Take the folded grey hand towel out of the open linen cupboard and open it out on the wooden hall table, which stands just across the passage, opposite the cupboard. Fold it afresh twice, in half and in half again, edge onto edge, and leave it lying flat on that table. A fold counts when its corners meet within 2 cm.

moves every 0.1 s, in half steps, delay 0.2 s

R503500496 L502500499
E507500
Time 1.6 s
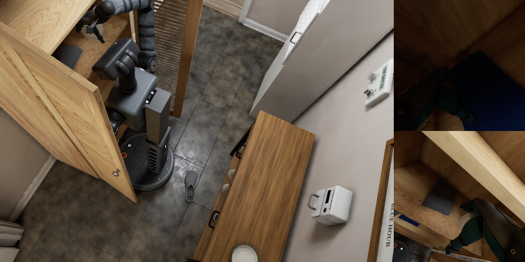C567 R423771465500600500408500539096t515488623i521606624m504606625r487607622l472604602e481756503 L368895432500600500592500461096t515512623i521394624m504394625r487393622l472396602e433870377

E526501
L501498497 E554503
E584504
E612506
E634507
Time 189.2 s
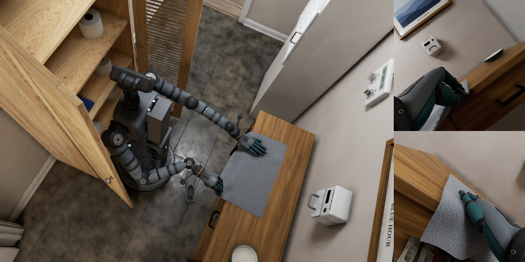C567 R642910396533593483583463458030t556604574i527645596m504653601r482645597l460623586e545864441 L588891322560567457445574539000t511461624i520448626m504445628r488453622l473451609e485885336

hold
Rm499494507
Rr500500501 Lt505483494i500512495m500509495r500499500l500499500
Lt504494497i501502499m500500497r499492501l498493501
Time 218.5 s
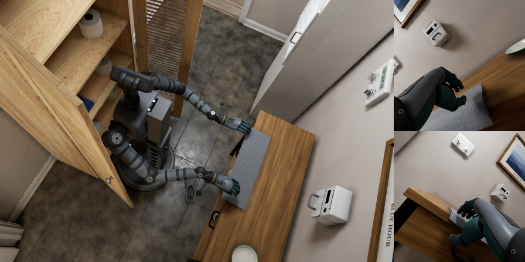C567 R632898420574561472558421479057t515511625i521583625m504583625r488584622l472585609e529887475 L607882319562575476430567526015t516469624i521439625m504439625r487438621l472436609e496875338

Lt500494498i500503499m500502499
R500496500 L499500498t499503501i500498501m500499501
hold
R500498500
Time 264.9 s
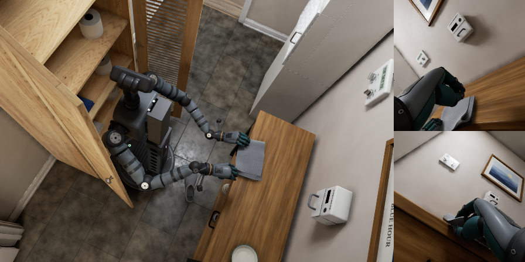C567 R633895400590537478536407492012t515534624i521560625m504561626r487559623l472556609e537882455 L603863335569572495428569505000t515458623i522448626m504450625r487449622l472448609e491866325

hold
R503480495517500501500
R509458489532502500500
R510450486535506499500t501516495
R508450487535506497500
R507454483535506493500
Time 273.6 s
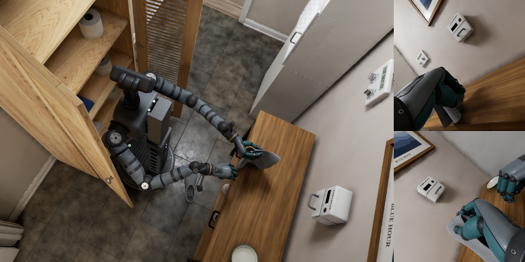C567 R631838365599495487486500401009t512534624i522558626m504558626r488556622l473553609e546863444 L602865336570571493429571502000t514460623i522450625m504450625r487448622l472447609e490868326

R496490501496504499500e500498494 L486530540468504487500t501548499i502449498m500451499r499454499l501455492
R496494499496504499500t504519494 L490522535468498493500t501535495i499462495r502469497l504473492
R492496496 L492516528466492500500i497478495m501481496r502485497l503487494
R491496492498504501500 L495510523467490502500t501506498r502493498
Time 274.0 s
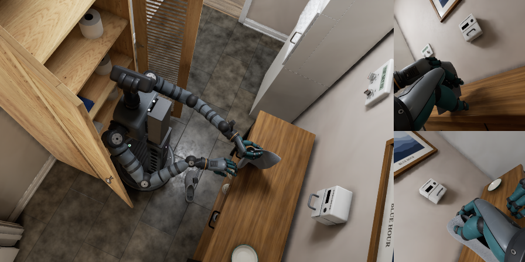C567 R631836365599494485484496401009t512534624i522558626m504558626r488556622l473553609e546864443 L599872345575561475435574486091t514507624i524402627m504400627r486400624l471400605e488878331

R490496489498504501500 L496508520467490502500
R491496490497504499500 L496508520467490502500
R490498489e496500487 L498508520467490502500t501500500i499501500
R491498490498504501500e495502485 L498506520467490502500
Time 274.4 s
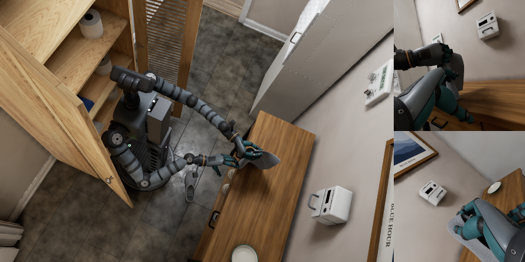C567 R630836363598494483482495402009t512535624i522558626m504558626r488557622l473553609e546863443 L599874348576556467435568466096t515513623i522394624m504394626r488394622l472397603e488877330

R490500489e499498490 L500504519467490502500
R491500490498502501500e500496494 L500502519468490504500e508488498
R489498491499504498500e499496492 L502500518468490506500e508490499
R489498491499504498500e500496494 L502498520470490505500e509488501
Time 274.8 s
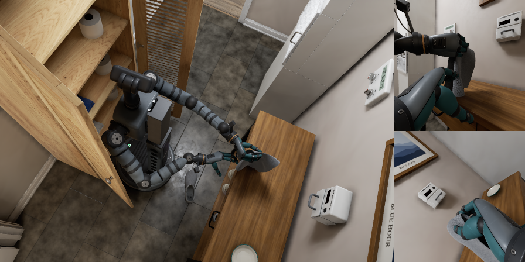C567 R629836360598495480480493402009t513535624i522558626m504559626r488557622l473553609e545864441 L599875352578548459437555445096t516512623i521395624m504394625r488393622l472397603e489874329

R491498490498502501500 L502500520468490506500e511488501
R491498490498502501500 L502500518469490508500e511486501
R489498491500504500500 L502500518469490508500e513484500
R488498489500504500500t504518494 L502498520469490508500e513482500
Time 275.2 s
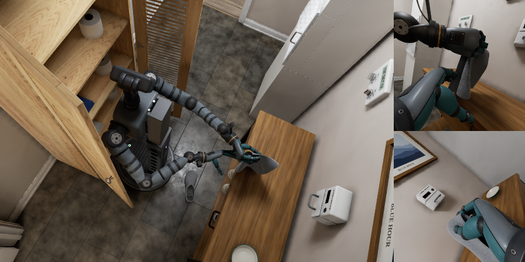C567 R628836358597494478478492403009t513535624i522558626m504559626r488557622l473553609e545864439 L600875356579541454440536429096t516512623i521395624m504394625r488393622l472397603e491871329

R489498491500504500500 L504496520469490508500e513482502
R489498491 L504496518468490506500e514482504
R491498492498502501500e496500489 L503496516470490505500e513484502
R492500494498502501500 L501496510482494504500e509488501
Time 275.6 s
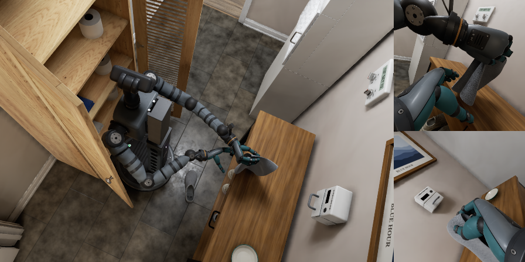C567 R626835355597494476475492403009t513535624i522558626m504559626r488557622l473553609e545863439 L601874361580534451445511417096t516512623i521395624m504394625r488393622l472397603e493868329

Le505494503
hold
L496498501500500500500
hold
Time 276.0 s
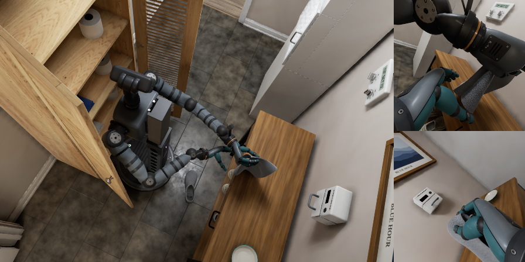C567 R625836354597494475475491404009t513535624i522558626m504559626r488557622l473553609e545864438 L602874362581531450447503415096t516512623i521395624m504394625r488393622l472397603e494866329

hold
hold
hold
hold
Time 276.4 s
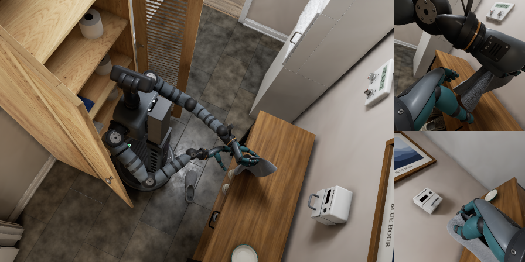C567 R625836354597494475475491404009t513535624i522558626m504559626r488557622l473553609e545864438 L602874362581531450447503415096t516512623i521395624m504394625r488393622l472397603e494866329

L498500501
hold
hold
hold
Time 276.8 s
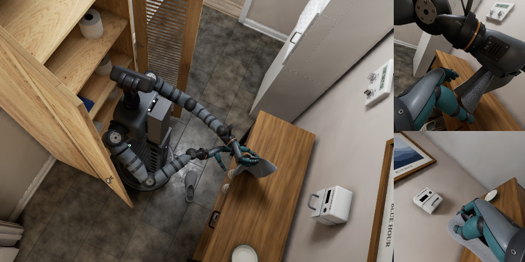C567 R625836354597494475475491404009t513535624i522558626m504559626r488557622l473553609e545864438 L602874362581531450447503415096t516512623i521395624m504394625r488393622l472397603e494866329

hold
hold
hold
hold
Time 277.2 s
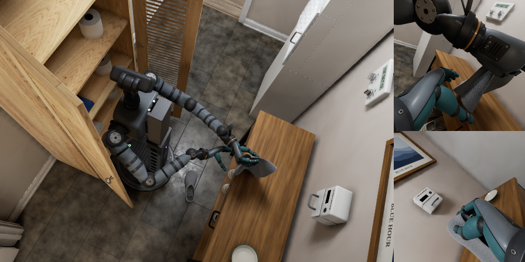C567 R625836354597494475475491404009t513535624i522558626m504559626r488557622l473553609e545864438 L602874362581531450447503415096t516512623i521395624m504394625r488393622l472397603e494866329

hold
hold
hold
hold
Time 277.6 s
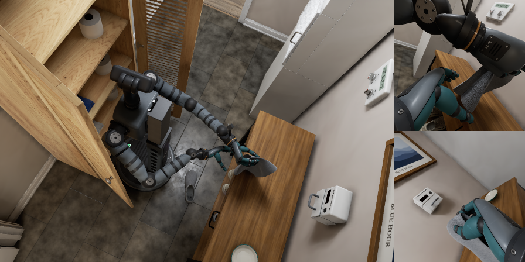C567 R625836354597494475475491404009t513535624i522558626m504559626r488557622l473553609e545864438 L602874362581531450447503415096t516512623i521395624m504394625r488393622l472397603e494866329

hold
hold
hold
hold
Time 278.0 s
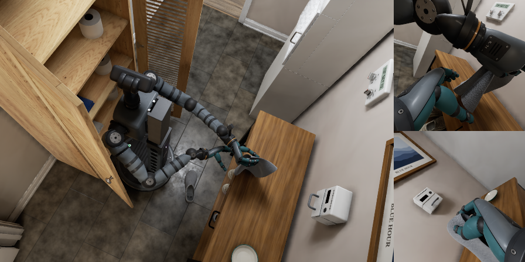C567 R625836354597494475475491404009t513535624i522558626m504559626r488557622l473553609e545864438 L602874362581531450447503415096t516512623i521395624m504394625r488393622l472397603e494866329

hold
hold
hold
hold
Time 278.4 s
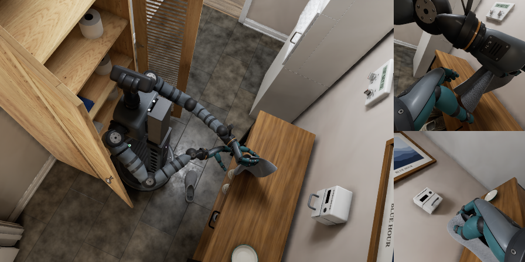C567 R625836354597494475475491404009t513535624i522558626m504559626r488557622l473553609e545864438 L602874362581531450447503415096t516512623i521395624m504394625r488393622l472397603e494866329

hold
hold
hold
hold
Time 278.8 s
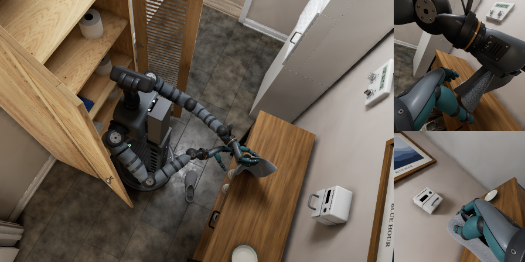C567 R625836354597494475475491404009t513535624i522558626m504559626r488557622l473553609e545864438 L602874362581531450447503415096t516512623i521395624m504394625r488393622l472397603e494866329

hold
hold
hold
hold
hold
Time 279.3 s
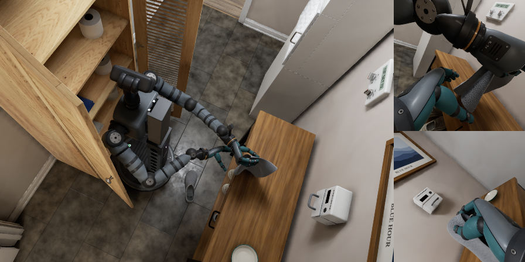C567 R625836354597494475475491404009t513535624i522558626m504559626r488557622l473553609e545864438 L602874362581531450447503415096t516512623i521395624m504394625r488393622l472397603e494866329

hold
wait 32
R494500502500504500500e503496501 L510490499494496496500e506502506
R492500502502508499500e504496505 L523480494491492492500e509502510
R495500504502510499500e504496505 L534478489491490490500e513500515
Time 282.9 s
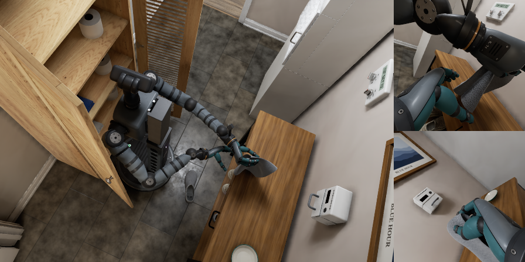C567 R625836354596494474473491404009t513535624i522558626m504559627r488557622l473553609e545864438 L603873362582529451448503415096t516512623i521395624m504394625r488393622l472397603e494867329

R495498504500510500500e503494503 L541478485491490490500t499497501i500502501m500503500r500503500l500501500e519494519
R495498504500510500500e503494503 L547484483491492492500e524486522
R493496504500510500500e503496501 L547488483496494495500t500495502i500505502m500502500l500502501e528486527
R493496504500508500500 L541494485t500495501i500503501m500499500r500503500e526494534
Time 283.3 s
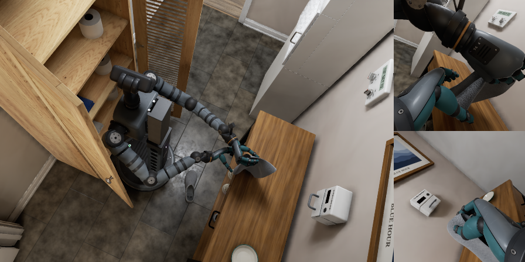C567 R625836354594495468467491406009t513535624i522558626m504559627r488557622l473553609e545863439 L611869359586522455453500412096t515511623i521395624m504395625r488395622l472398604e498865333

R492496502499508498500 L534494487499500498500t500490502i500505501m500501500r500505500l499501501e524498536
R494498500499506498500 L522498491t500496500i500502500m500505500r500503500e518498530
L511500494m500504500r500503500e513498519
L502500499m500505500e508496510
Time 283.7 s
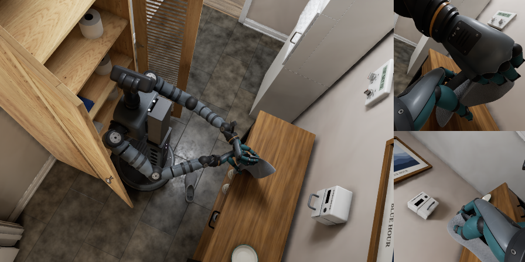C567 R625836355592494462461491408008t513536624i522559626m504559627r488557622l473553609e545863440 L621868355587520456455500411088t515503625i520404627m504398625r488400622l472402606e503865339

Rm501492496 Le504496505
L496498501
R494498502 Lt500499499m500503500r500503500l500502501
Lt500499500i501493498m500501500
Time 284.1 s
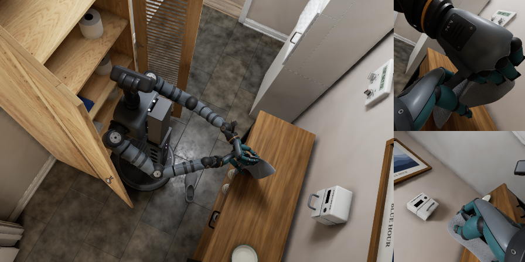C567 R625836354592494461461491408008t513536624i522559626m504559627r488557622l473553609e545863439 L622868355587519456455500411085t515503625i520405627m504402625r488401622l472402606e503865340

Lt500492501i500497499m500503500r499503500l500502501
Lt500499500i501496498m500501500
Li500498499
Li500496498
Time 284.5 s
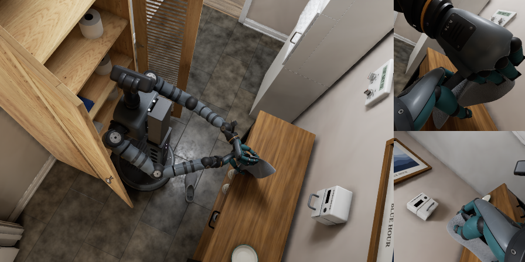C567 R625836354592494461461491408008t513536624i522559626m504559627r488557622l473553609e545863439 L622868355587519456455500411079t515499625i521405627m504405625r487405622l472404607e503865340

Li500496498
hold
hold
Lt500494501i500494499m500501500r500501500
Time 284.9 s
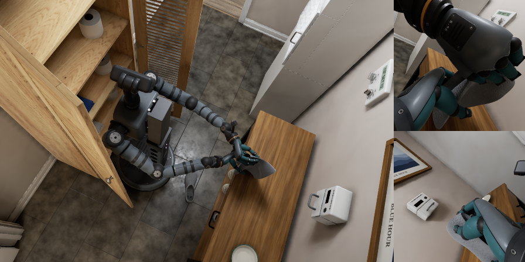C567 R625836354592494461461491408008t513536624i522559626m504559627r488557622l473553609e545863440 L622868355587519456455500411082t515501625i521405627m504405625r487405622l472404607e503865340

Lt500499500i500493498r501500500
Lt500501500i500497498
Lt500503499i500502499r500499500
Li500504500
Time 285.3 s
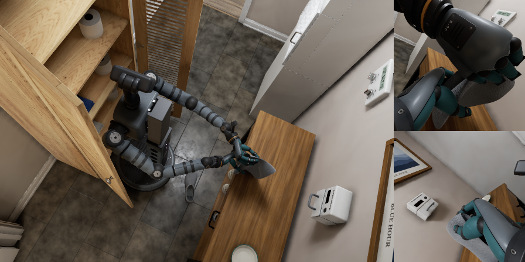C567 R625836354592494462461491408008t513536624i522559626m504559627r488557622l473553609e545863440 L622868355587519456455500411081t515499625i521400626m504405625r488405622l472404607e503865340

Lt500498500i500505500m500502500r500503500l500502501
Li500505500
hold
L497498503t500494500i501500500r500504500l501503501
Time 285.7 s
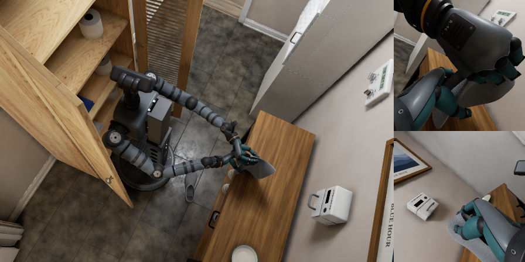C567 R625836354592494461461491408008t513536624i522559626m504559627r488557622l473553609e545863440 L622868355587519456455500411080t515500624i521405626m504406625r488406622l472405607e503865340

Lt500499500i501501500m500502500r500501500l501502501
Lt500499500i500501500m500501500r500505500l500504501
Lt500493500i500506500m500503500r500504500l500504501
Lt500499500i500503500r500501500l499500500
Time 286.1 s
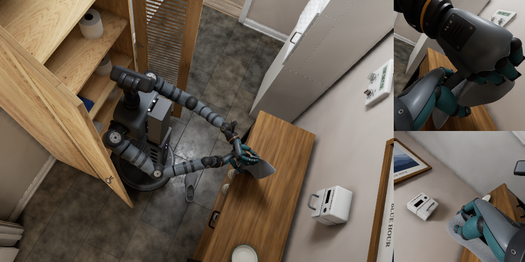C567 R625836354592494461461491408008t513536624i522559626m504559627r488557622l473553609e545863440 L622867355587519456455500411074t515497625i521408626m504408625r488409622l473408608e504865340

Lt500494500i500503500r500502500l499500500
Lt500502500i500499500r500498500l499495499
L495500504t500499500i500502500m500503500r500501500l500499499
Lt500498500m500501500r500504500l500502499
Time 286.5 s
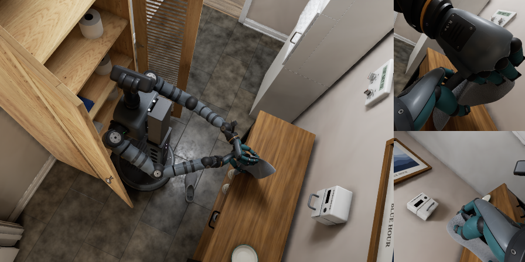C567 R625836354592494461461491408008t513536624i522559626m504559627r488557622l473553609e545863440 L622867355587519456455500411067t515493625i521412625m504410625r488412622l472413610e504865340

Lt500492500i500505500m500502500
L497498503t500499500i500501500r500502500l500501500
Lt500494500i500504500m500503500r500504500l500502500
L495498504t500501500i500502500r499500500l500499500
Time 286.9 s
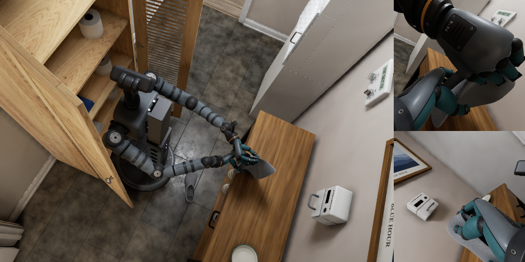C567 R625836354592494461461491408008t513536624i522559626m504559627r488557622l473553609e545863440 L622868355587519456455500411060t515489625i521415626m504412625r488416622l472414609e504865341

L491500505t500499500i500501500m499500500r500503500l500503500
L491500505t500493500i500504500m500502500r500503500l500503500
L490500503t500496500i500505500m500505500r500505500l500505500
L490498503
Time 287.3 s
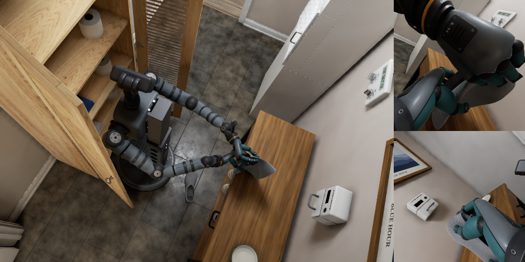C567 R625836354592494461461491408008t513536624i522559626m504559627r488557622l473553609e545863440 L621868356588519456455500411057t515487625i521417626m504414625r488418622l473417609e503866341

L493498504t500497500i500505500m500505500r500505500l500504500
L493500504i500504500m500505500
L491500505t500496500i500505500m500505500r500505500l500505500
L491498505t500496500i500505500m500505500
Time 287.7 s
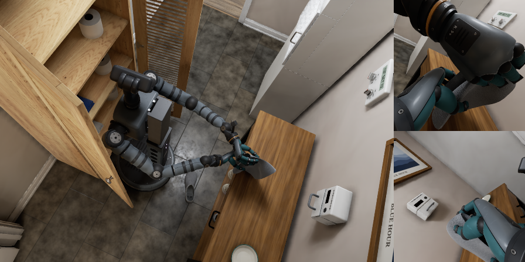C567 R625836354592494461461491408008t513536624i522559626m504559627r488557622l473553609e545863440 L621867356587519456455500411047t515483625i521423626m504420626r487423622l472421609e503867341

L493498504t500495500i500506500m500505500r500505500l500506500
L493500504t500495500m500505500
L491500505t499495500i500506500m500505500r500506500l500505500
Lt499495500m500505500l500504500
